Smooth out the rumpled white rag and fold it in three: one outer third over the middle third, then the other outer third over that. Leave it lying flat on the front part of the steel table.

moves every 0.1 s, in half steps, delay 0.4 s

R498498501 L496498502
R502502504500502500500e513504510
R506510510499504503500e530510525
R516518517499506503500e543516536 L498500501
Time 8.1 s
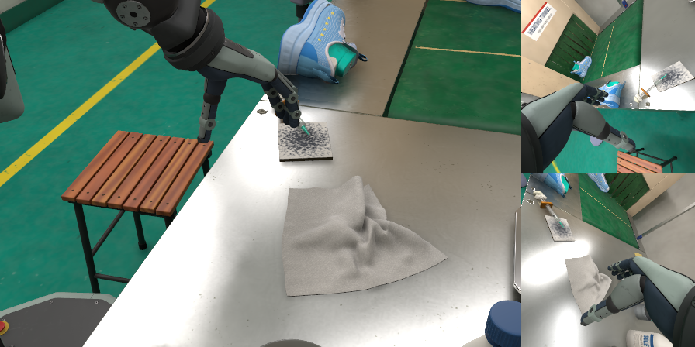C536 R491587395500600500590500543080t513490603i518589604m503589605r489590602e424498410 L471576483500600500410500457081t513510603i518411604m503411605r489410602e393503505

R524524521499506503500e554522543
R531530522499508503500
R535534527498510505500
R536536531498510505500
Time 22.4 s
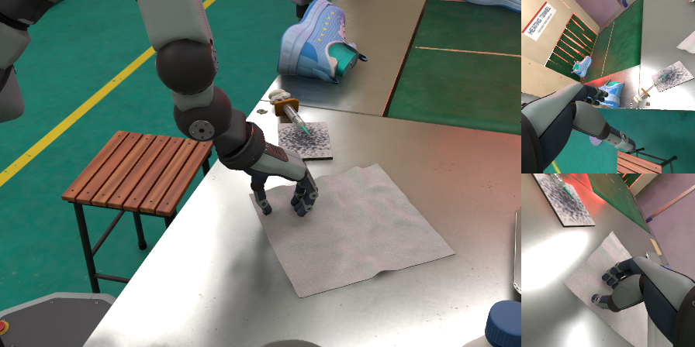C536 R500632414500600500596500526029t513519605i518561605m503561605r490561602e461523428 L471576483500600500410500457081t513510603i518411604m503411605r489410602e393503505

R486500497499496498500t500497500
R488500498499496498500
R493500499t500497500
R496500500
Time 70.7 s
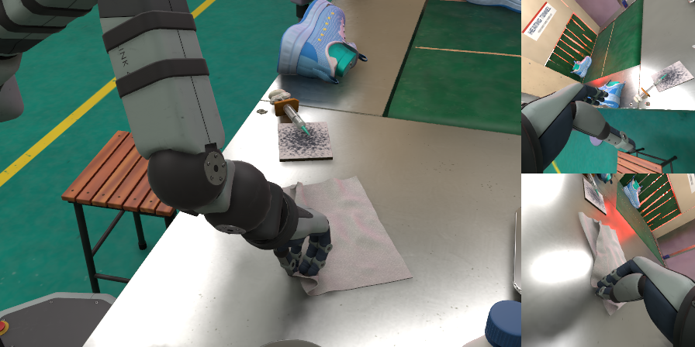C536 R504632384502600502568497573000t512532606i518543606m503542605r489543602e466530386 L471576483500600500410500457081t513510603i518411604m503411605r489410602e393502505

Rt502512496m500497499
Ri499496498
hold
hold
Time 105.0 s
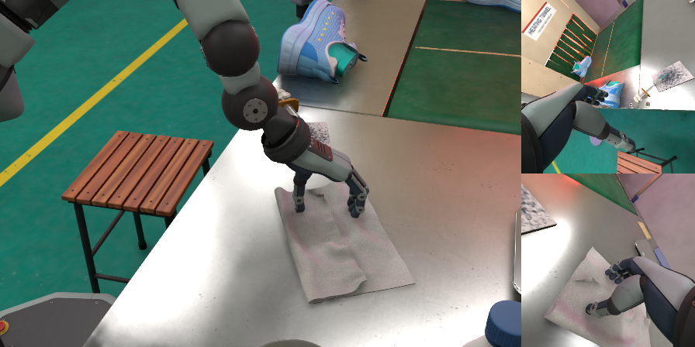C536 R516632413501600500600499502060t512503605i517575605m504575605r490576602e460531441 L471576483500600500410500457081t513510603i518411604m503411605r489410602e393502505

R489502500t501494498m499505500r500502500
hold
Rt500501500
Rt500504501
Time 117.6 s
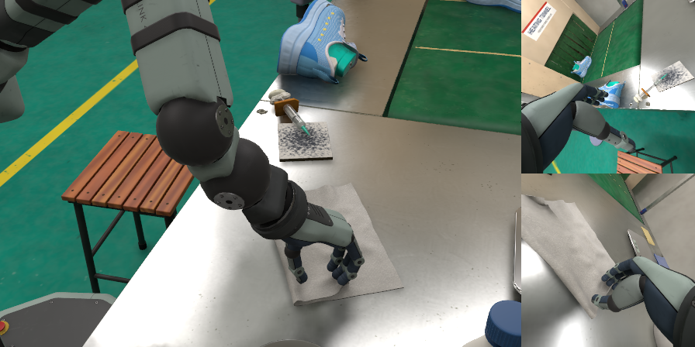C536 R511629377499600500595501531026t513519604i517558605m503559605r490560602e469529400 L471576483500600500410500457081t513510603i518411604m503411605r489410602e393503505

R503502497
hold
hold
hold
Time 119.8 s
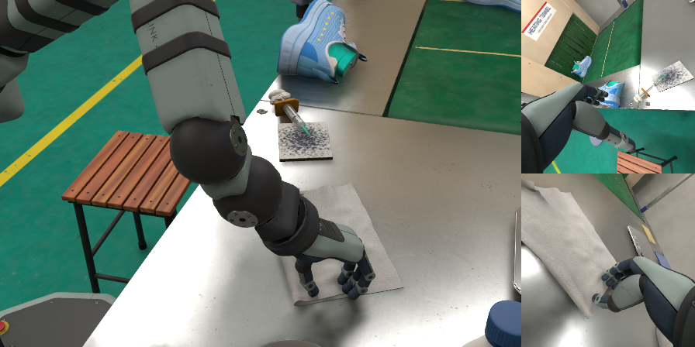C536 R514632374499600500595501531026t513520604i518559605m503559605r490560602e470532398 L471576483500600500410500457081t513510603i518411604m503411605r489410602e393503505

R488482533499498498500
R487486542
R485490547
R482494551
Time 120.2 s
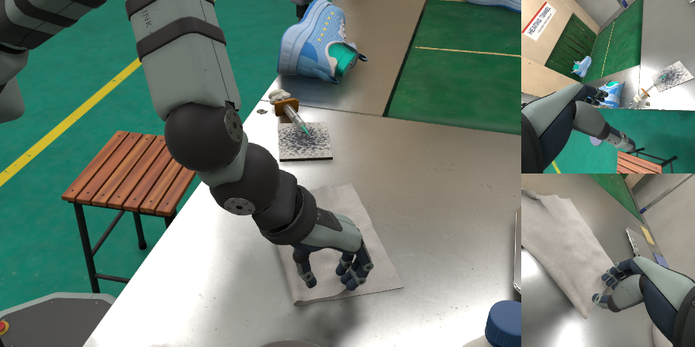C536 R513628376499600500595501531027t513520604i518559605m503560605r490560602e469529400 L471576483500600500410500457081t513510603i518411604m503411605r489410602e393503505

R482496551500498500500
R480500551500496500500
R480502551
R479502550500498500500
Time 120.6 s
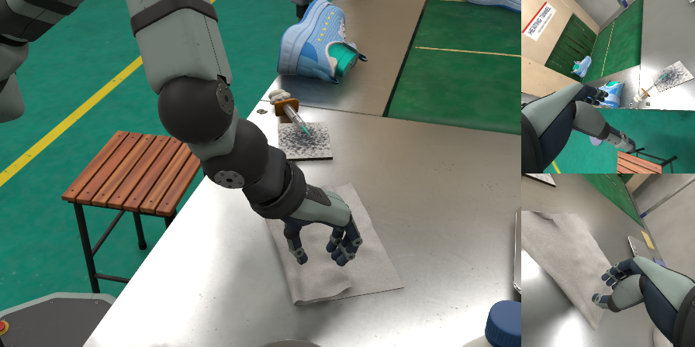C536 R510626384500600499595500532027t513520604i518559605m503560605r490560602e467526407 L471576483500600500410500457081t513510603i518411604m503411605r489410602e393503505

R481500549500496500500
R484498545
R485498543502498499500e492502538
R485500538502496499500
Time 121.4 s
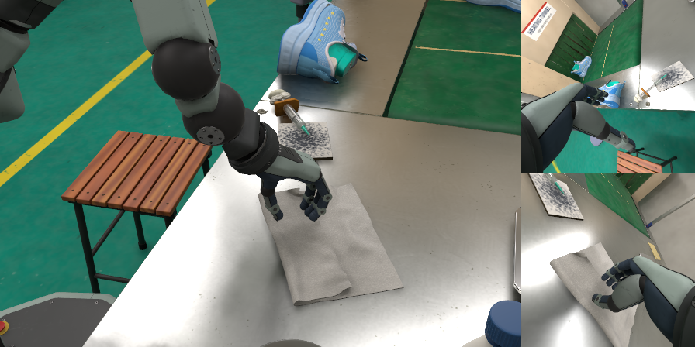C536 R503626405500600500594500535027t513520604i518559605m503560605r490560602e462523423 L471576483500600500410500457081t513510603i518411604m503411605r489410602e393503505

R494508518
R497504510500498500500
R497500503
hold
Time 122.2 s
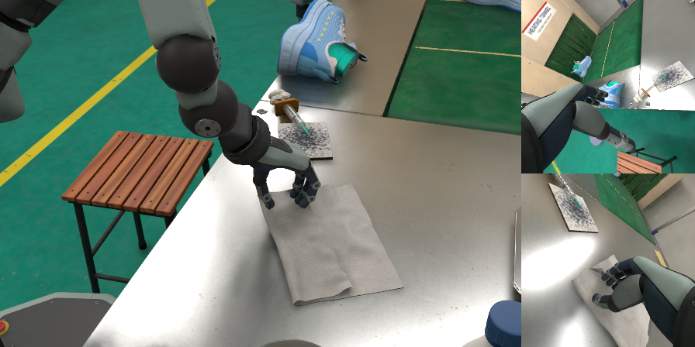C536 R501629414500600500592500540027t513520604i518559605m503560605r490560602e462525429 L471576483500600500410500457081t513510603i518411604m503411605r489410602e393503505

R504500516
R504500516
R504500516
R505500513
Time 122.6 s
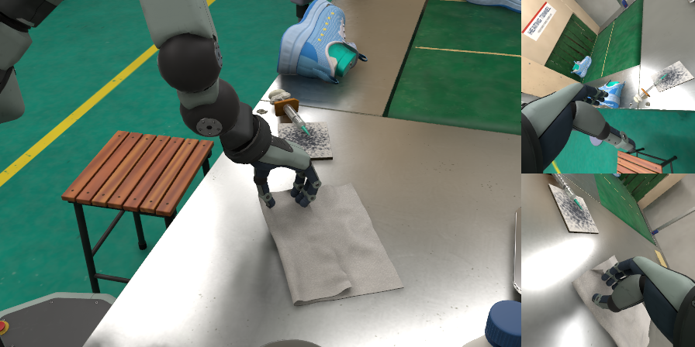C536 R501629415500600500592500539027t513520604i518559605m503560605r490560602e461525430 L471576483500600500410500457081t513510603i518411604m503411605r489410602e393503505

R505500511
hold
hold
hold
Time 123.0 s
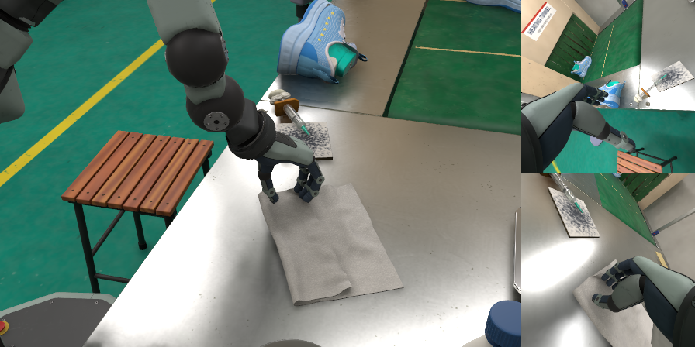C536 R503630418500600500592500540027t513520604i518559605m503560605r490560602e461525433 L471576483500600500410500457081t513510603i518411604m503411605r489410602e393503505

R496500502
R498504501
R498506501
R498506501
R498504501
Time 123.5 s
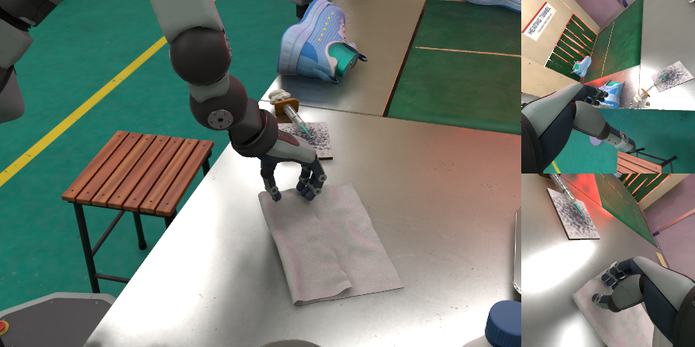C536 R503630419500600500592500539027t513520604i518559605m503560605r490560602e460526434 L471576483500600500410500457081t513510603i518411604m503411605r489410602e393503504

R496504502
R496506502
R498508501m500499500
R498498501i499500500
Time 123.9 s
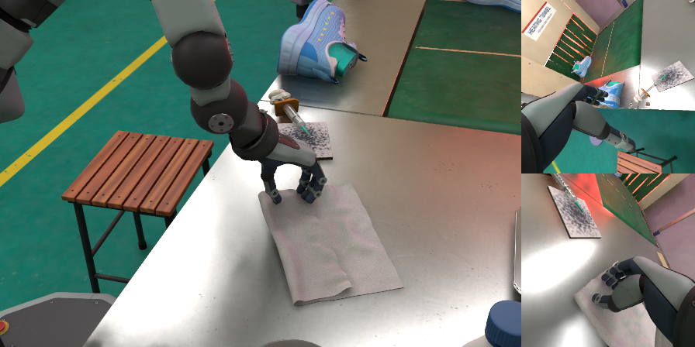C536 R503631419500600500592500540027t513520604i518559605m503560605r490560602e461527434 L471576483500600500410500457081t513510603i518411604m503411605r489410602e393503504

hold
hold
hold
Rm500501500
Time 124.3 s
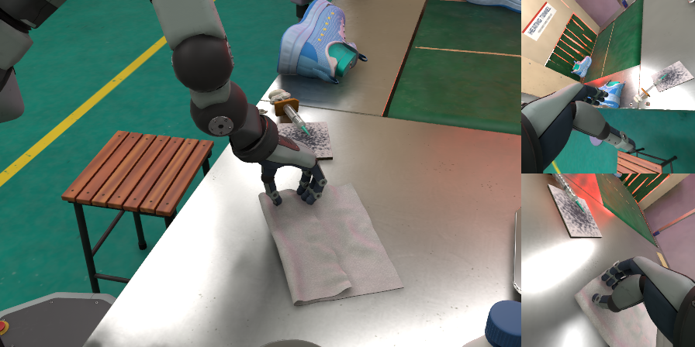C536 R504632419500600500592500539026t513520604i518559605m503559605r490560602e462528434 L471576483500600500410500457081t513510603i518411604m503411605r489410602e393503505

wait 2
R496494500i501500501
R496486500
R498480501500502500500
R499480498500504500500i500499499
R508482493499506498500
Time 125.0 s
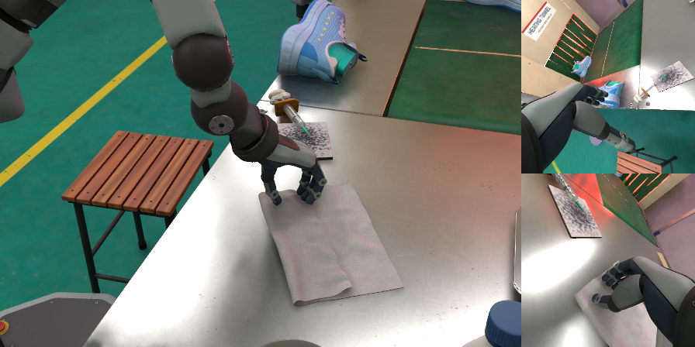C536 R503632419500600500592500540026t513520604i517559605m503559605r490560602e462527434 L471576483500600500410500457081t513510603i518411604m503411605r489410602e393503504

R520484485499508498500
R530488479501508497500
R532492474502508499500
R531496470500508500500
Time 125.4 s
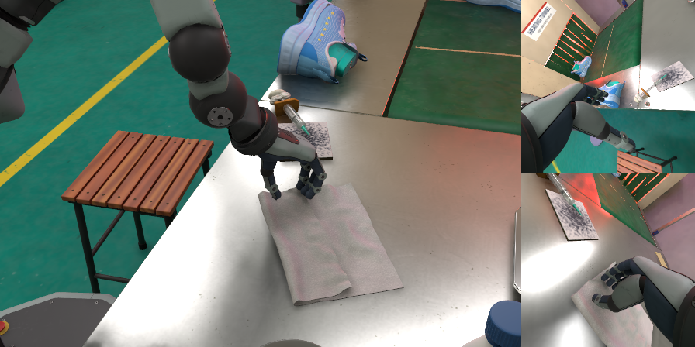C536 R503629419500600500592500538026t513520604i518559606m503559605r490560602e459525434 L471576483500600500410500457081t513510603i518411604m503411605r489410602e393503504

R529498471499508498500
R530500473499508498500
R531500470499508498500
R529502471500508500500
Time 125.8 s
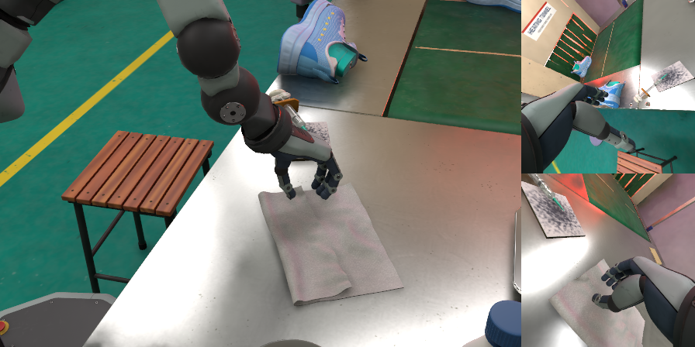C536 R510626415501600500594499533026t513520604i518558605m503559605r490560602e460525432 L471576483500600500410500457081t513510603i518411604m503411605r489410602e393503505

R529502475502508499500
R526502479501508497500
R520500481499506498500
R515504485499506498500
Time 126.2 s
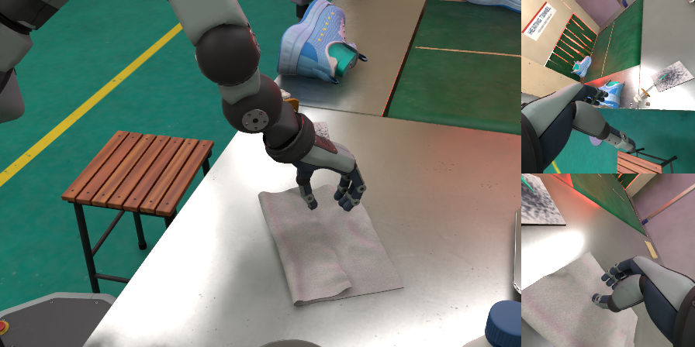C536 R517626408501600500596499527026t513520604i518558605m503559605r490560602e464526428 L471576483500600500410500457081t513510603i518411604m503411605r489410602e393503505

R514508488
R511512491499504498500
R505514491
R500510496
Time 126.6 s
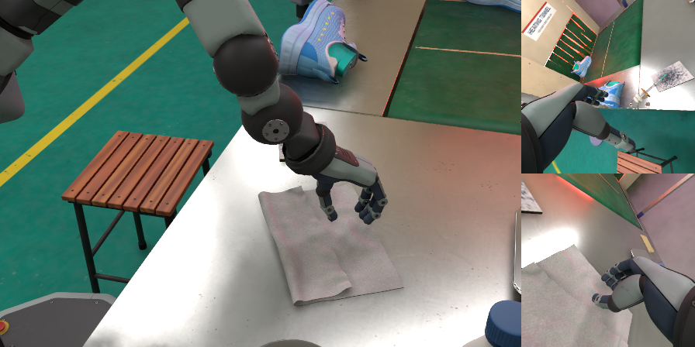C536 R523627403502600501598498522026t513520604i518558605m503559605r490560602e466529425 L471576483500600500410500457081t513510603i518411604m503411605r489410602e393503505

hold
hold
hold
R498500501
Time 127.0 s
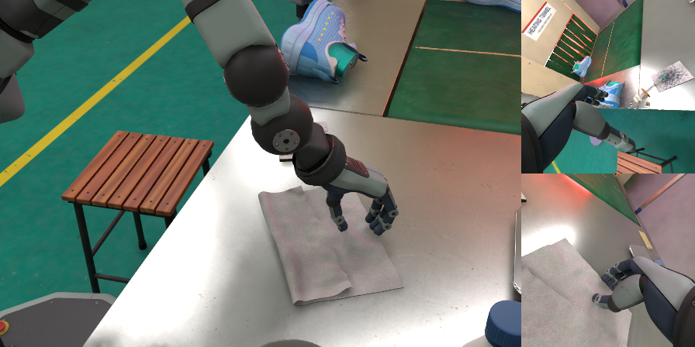C536 R525630401503600500598498519026t513520604i518558605m503559605r490560602e468531423 L471576483500600500410500457081t513510603i518411604m503411605r489410602e393503505

R499502503
R498504501
R496504502
R496504502
R498504501e505512507
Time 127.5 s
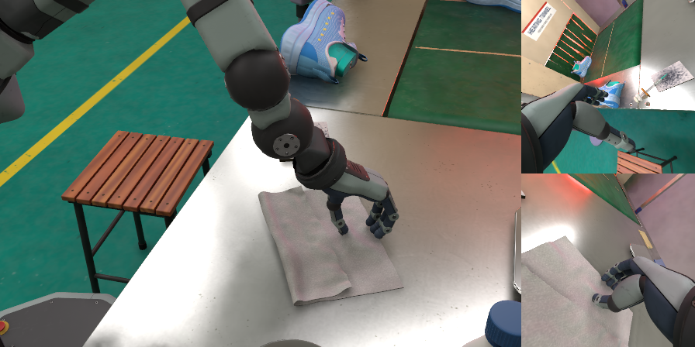C536 R526631400503600500598497519026t513520604i518558605m503559605r490560602e469532423 L471576483500600500410500457081t513510603i518411604m503411605r489410602e393503505

R498506501
R498498501e500498496
Rt500499501
hold
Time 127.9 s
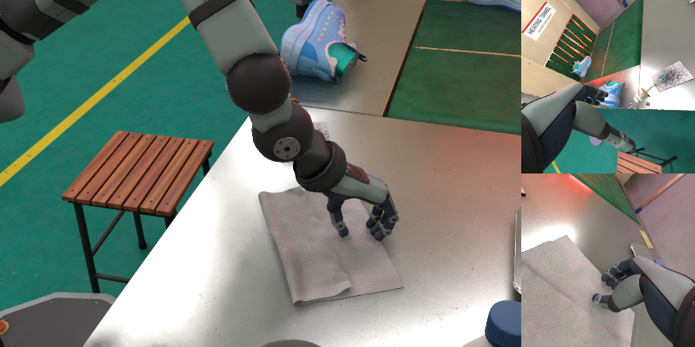C536 R526632401503600500598497519026t513520604i518558605m503559605r490560602e469533423 L471576483500600500410500457081t513510603i518411604m503411605r489410602e393503505

hold
hold
hold
hold
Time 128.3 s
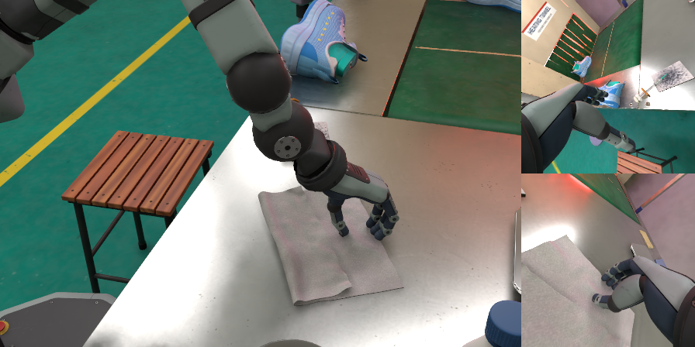C536 R526632401503600500598497519026t513520604i518558605m503559605r490560602e469533423 L471576483500600500410500457081t513510603i518411604m503411605r489410602e393503505

R498502501
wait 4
Rt500504500i500499501m500497500r500496500
Rt500506500i500496501m500495500r500494500
Ri500496500m500495500
Rt500505500i500493500m500495500r500494500
Rt500505500i500493500m500495500r500494500
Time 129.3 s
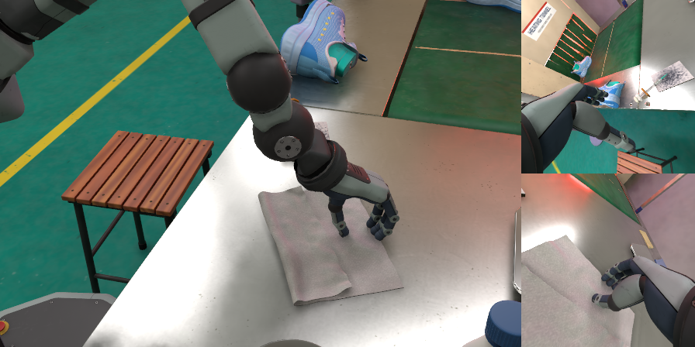C536 R526632401503600500598497519026t513520605i518558605m503559605r490560602e469533423 L471576483500600500410500457081t513510603i518411604m503411605r489410602e393503505

Rt500505500m500495500r500494500
R497504499t500505500i500493500m500495500r500494500
Rt500506500i500493500m500495500r500494500
R496502502t500506500i500492499m500495500r500494500
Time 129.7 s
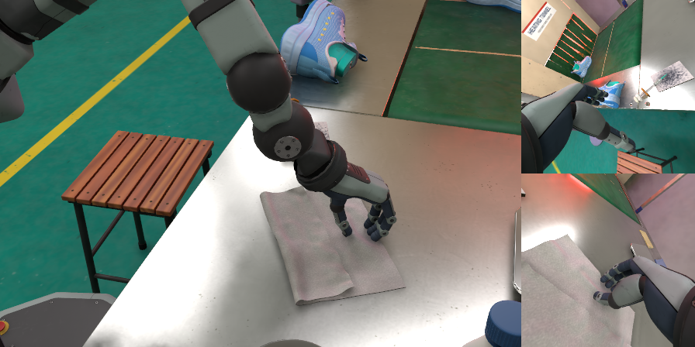C536 R526632401503600500598497519017t512525605i518554606m503554605r490554603e469533423 L471576483500600500410500457081t513510603i518411604m503411605r489410602e393503505

Rt500506500i500492498m500495500r500494499
Rt500506500i500493498m500494500r500494499
R497504499t501507499m500494499
R497504499t501508499m500493499r500497500
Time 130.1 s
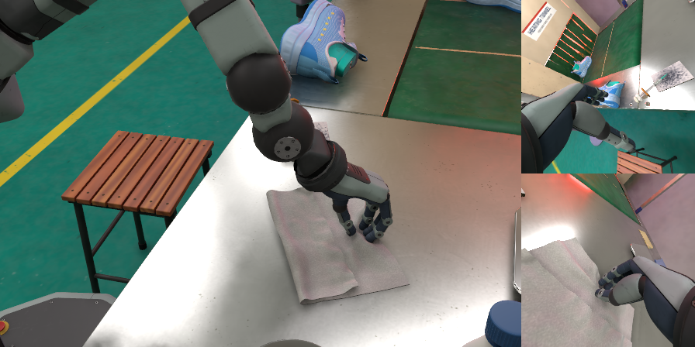C536 R526632401503600500598497519004t512530605i518547606m503548605r489546603e469533423 L471576483500600500410500457081t513510603i518411604m503411605r489410602e393503505

R497502499t501508498m500497499
Rt502513496i499495498m501496498
Rt502517495i498493497m501494497
hold
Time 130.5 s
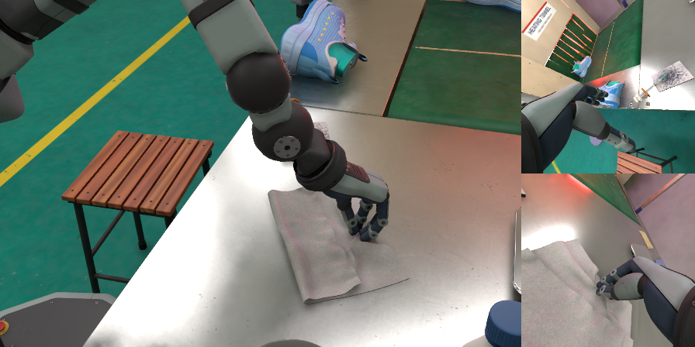C536 R526632401503600500598497519000t512534606i518540605m503543606r489540602e469533423 L471576483500600500410500457081t513510603i518411604m503411605r489410602e393503505

hold
hold
hold
hold
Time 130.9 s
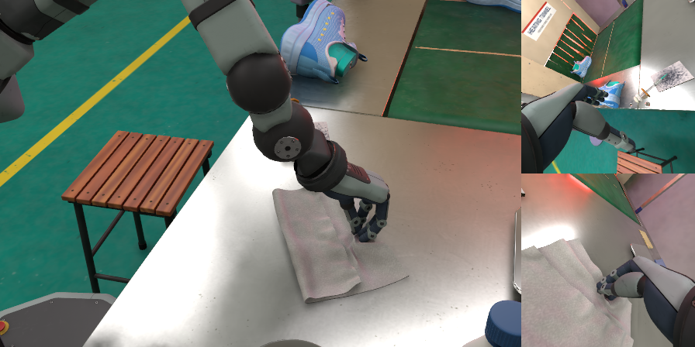C536 R526632401503600500598497519000t512537605i518540605m503541606r489538602e469533423 L471576483500600500410500457081t513510603i518411604m503411605r489410602e393503505

hold
R498494501
R496492502
R494486502501500497500
R494482502502500495500
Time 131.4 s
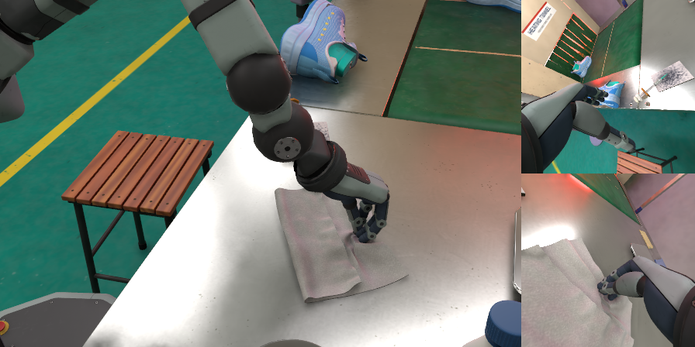C536 R526632401503600500598497519000t510539605i517540605m503539605r489538602e469533423 L471576483500600500410500457081t513510603i518411604m503411605r489410602e393503505

R494480500501500493500
R493482499501500493500m500498499
R491486499501500493500
R494490500501500493500
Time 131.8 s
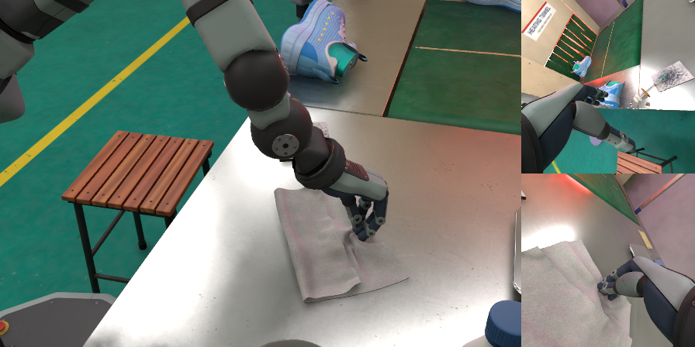C536 R525630401504600501598496519000t510539605i517540605m503539605r489538602e469532423 L471576483500600500410500457081t513510603i518411604m503411605r489410602e393503505

R494494500
R496498500t502498500i501502500m500503500r500504500
hold
hold
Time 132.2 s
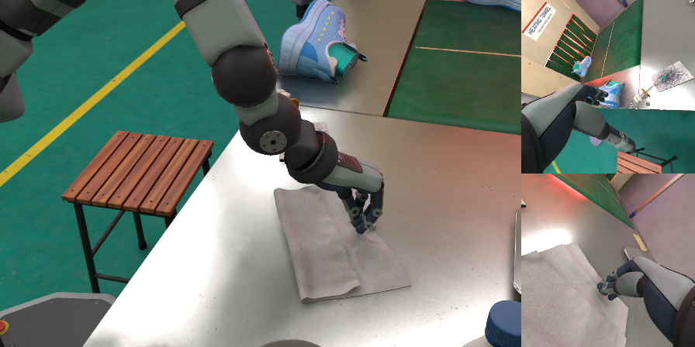C536 R524627401509600502598491519000t510539605i517540605m503539605r489538602e467529422 L471576483500600500410500457081t513510603i518411604m503411605r489410602e393503505

R498498501t502504498i500497499m501500500
Rt502507498i499495499m501499500
Rt502507497m500498499
Rt502505498i499496499m500499499
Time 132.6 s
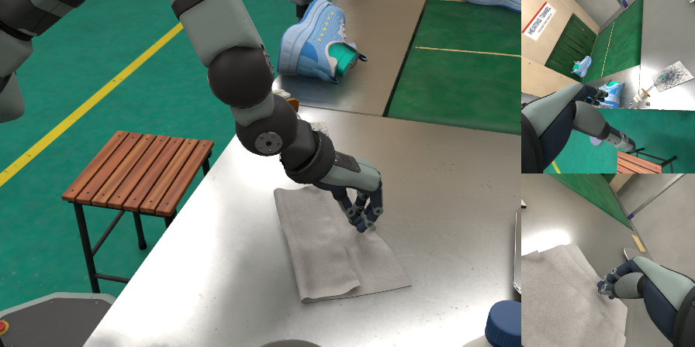C536 R524627400510599502598490519000t511538605i518542605m503541605r489541602e467529422 L471576483500600500410500457081t513510603i518411604m503411605r489410602e393503505

Rt502501499i500498499m500499500
hold
Rt502503499
hold
Rt502503499
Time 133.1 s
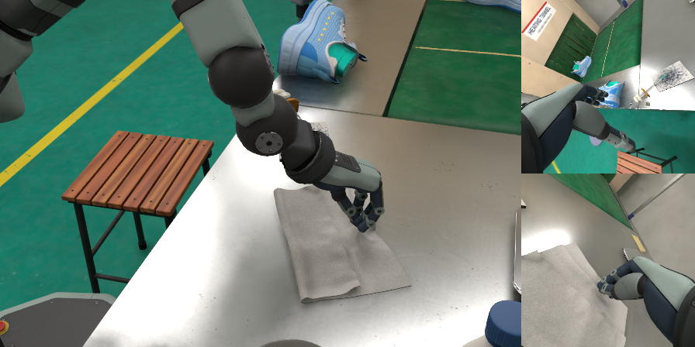C536 R524627400510599502598490519000t511539604i518541605m503541605r489542602e467529422 L471576483500600500410500457081t513510603i518411604m503411605r489410602e393503505

Rt502502500m500501500
hold
hold
Rt502501500i500502501
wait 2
Rt502503499
Ri500499500
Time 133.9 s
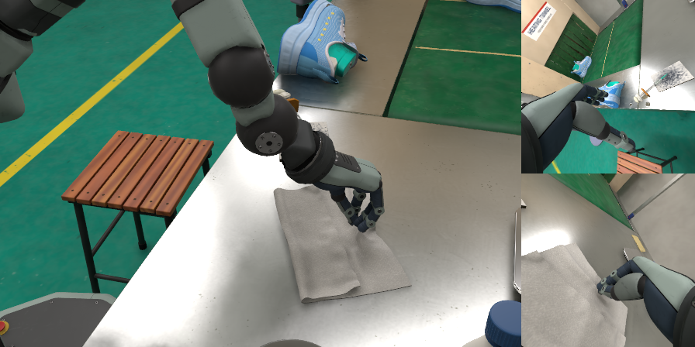C536 R524627400510599502598490519000t511537605i518539604m504541605r489542602e467529422 L471576483500600500410500457081t513510603i518411604m503411605r489410602e393503505

Rt502503499
Rt502503499i500498499m500499499
Rt502504499i499497499
Rt502505498
Rt502506498i499496499m500499500
Rt502504499i500497499
Rt502504499i500497499
Rt502503499i500498499
Rt502501500i500499500m500500499
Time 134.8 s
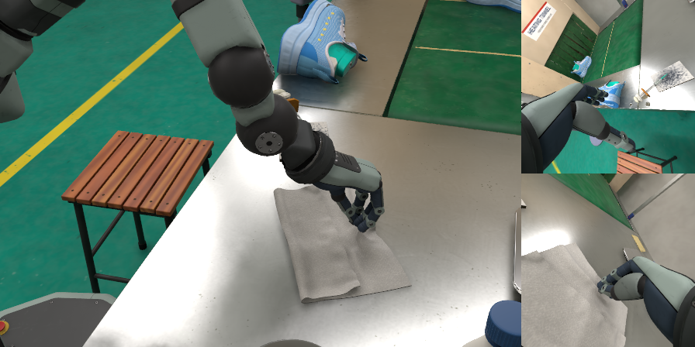C536 R524627400510599502598490519000t511539604i517542605m504541605r489542602e467529422 L471576483500600500410500457081t513510603i518411604m503411605r489410602e393503505

Rm500500499
Rm499500500
Rt502503499m500499500
Ri500499499m500499500
Rt502502500i500499500
Rt502501500m501500500
Rt502500500i500501500m500501500
Rt502501500
Rt502504498i499498499m500499499
Rt502507498i499496499
Rm500498500
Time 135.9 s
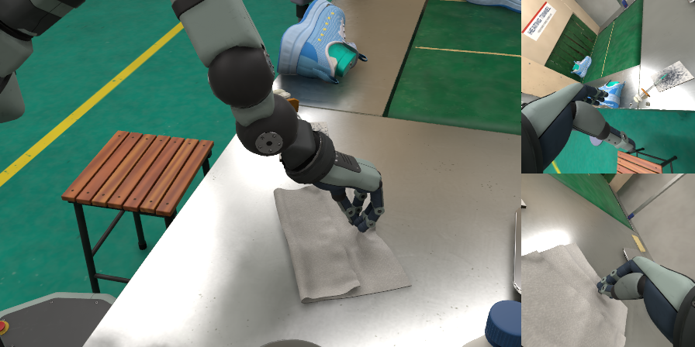C536 R524627400510599502598490519000t511538604i518541605m503541605r489542602e467529422 L471576483500600500410500457081t513510603i518411604m503411605r489410602e393503505

Rt502506498m500498500
Rt502502499i500497499m500499500
Rt502500500i500499500
Rt502500500
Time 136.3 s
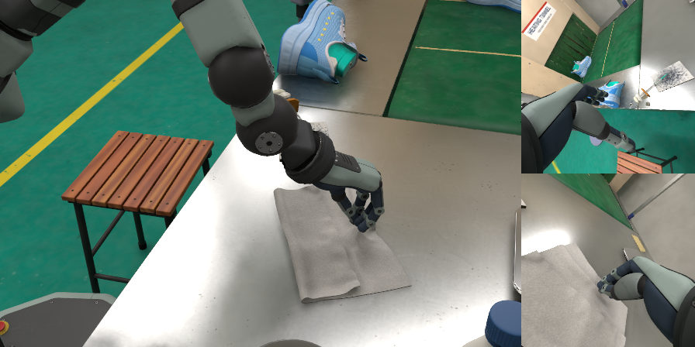C536 R524627400510599502598490519000t511539604i518542605m504542605r489542602e467529422 L471576483500600500410500457081t513510603i518411604m503411605r489410602e393503505

hold
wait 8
Rt502497501i500506502m500499499
Rt501483503i500521504m501492487r502493493
Rt500471503i498534503m502490471r503486476
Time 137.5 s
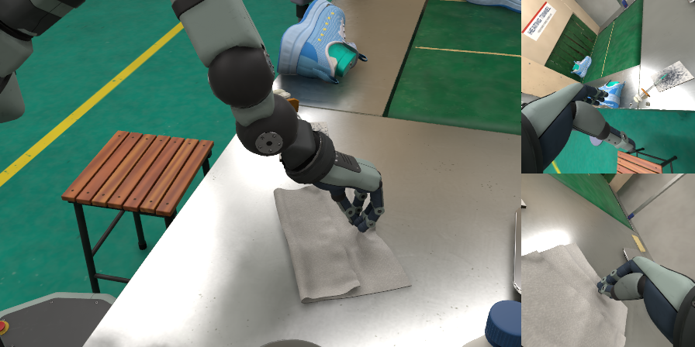C536 R524627400510599502598490519000t511538604i518541605m503541605r489542602e467529422 L471576483500600500410500457081t513510603i518411604m503411605r489410602e393503505

Rt498462500i496537499m502496463r502489461
Rt501469498i496529496m501503471r501498464
Rt502478496i496518495
Rt502487497i498508497
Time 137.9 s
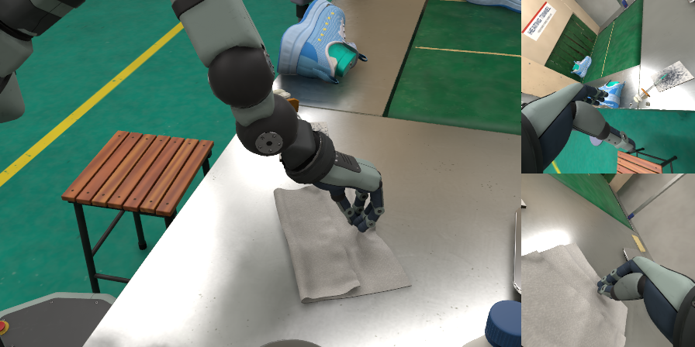C536 R524627400510599502598490519000t512534605i518547607m504539602r490541601e467529422 L471576483500600500410500457081t513510603i518411604m503411605r489410602e393503505

Rr500502497
Rm500501499r499502498
hold
Rt500501500i500498500
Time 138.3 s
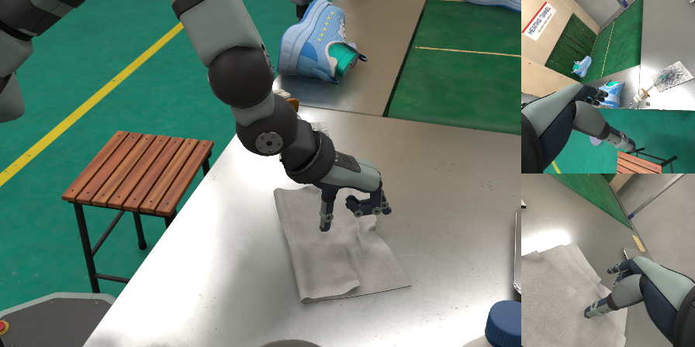C536 R524627400510599502598490519051t512496605i514585605m506535564r492531559e467529422 L471576483500600500410500457081t513510603i518411604m503411605r489410602e393503505

R501496502499500503500t500505501i500495500
R504494500500500504500t500508501i500492500
R507492501499500507500t500510501i500492499
R507492501497500510500t500511500
R508492503496498512500t500511500i500495499
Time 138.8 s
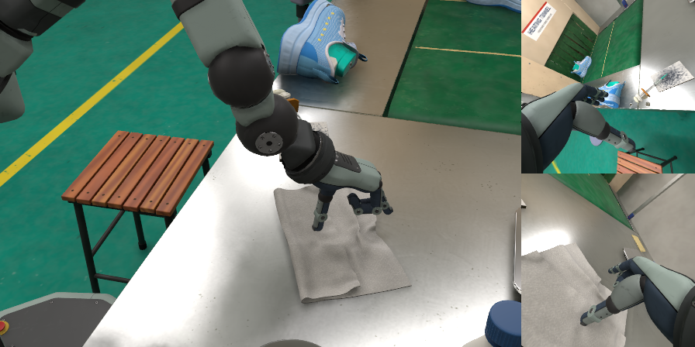C536 R524627400510599502598490519058t513490603i513585605m505537562r491534556e467529422 L471576483500600500410500457081t513510603i518411604m503411605r489410602e393503505

R509494505497498514500t500511500i500493500
R511498506497500514500t500511500i500491500
R511498506497500514500t500510500i500495500
R513500505497500514500t500504500i500495500
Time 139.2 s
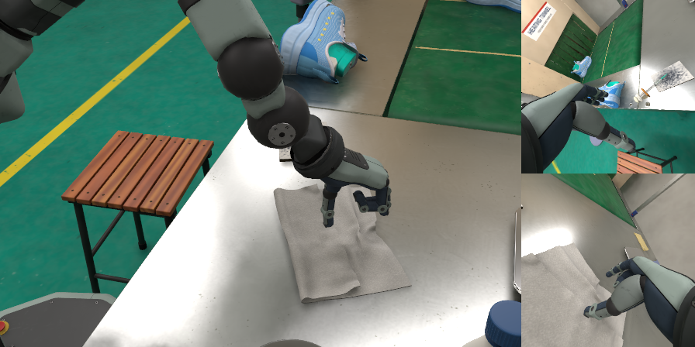C536 R526626401504600501598495519042t513500605i513573606m505537562r491534556e467529423 L471576483500600500410500457081t513510603i518411604m503411605r489410602e393503505

R513502505497500514500t500502500i500496500
R511504506497500514500t500502500
R507504506497500514500i500497500r500500499
R503506503496500512500t500508499i500493499m500500498r500500497
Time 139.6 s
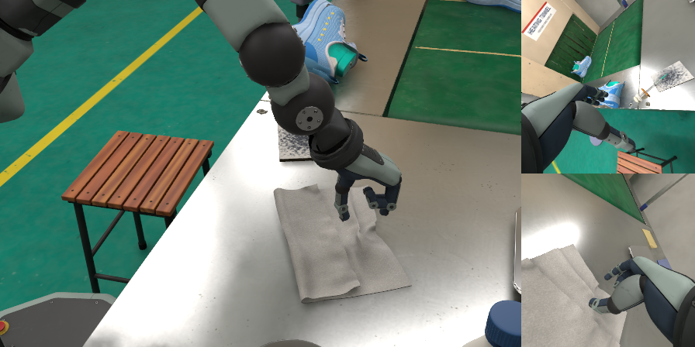C536 R528626402494600499598507519025t513513605i513565605m505537562r491534556e467530423 L471576483500600500410500457081t513510603i518411604m503411605r489410602e393503505

R501508502498500512500t500502500i499500500m500500501r501500500
R498508501497500510500m500500501
R498506501499500507500r500500501
Ri500501500
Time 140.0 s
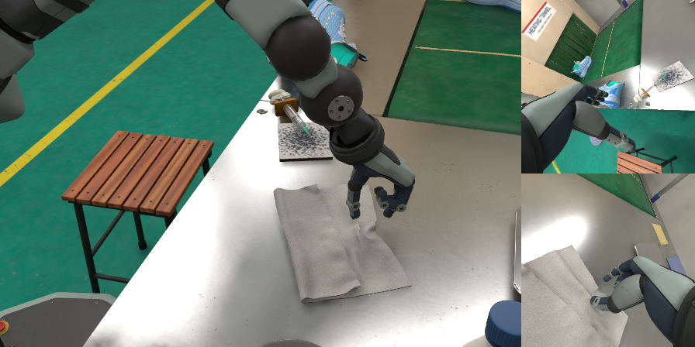C536 R531627402483598497597518519020t513516605i513561605m505537562r491534556e469532423 L471576483500600500410500457081t513510603i518411604m503411605r489410602e393503505

R496500502
hold
hold
hold
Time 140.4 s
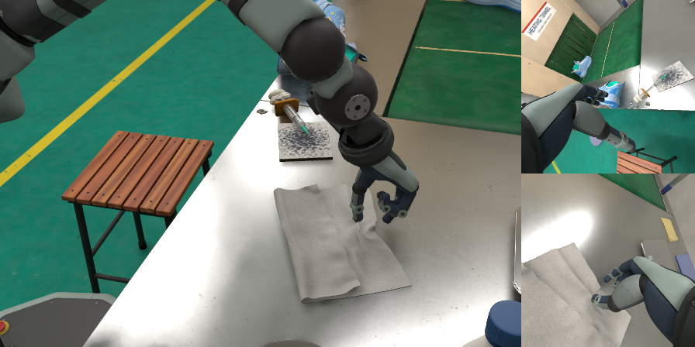C536 R531629403475597495595525519017t513519604i512561605m506537563r492534555e471534422 L471576483500600500410500457081t513510603i518411604m503411605r489410602e393503505

R498500501
R498502501
R498504501
R498504501
R498504501
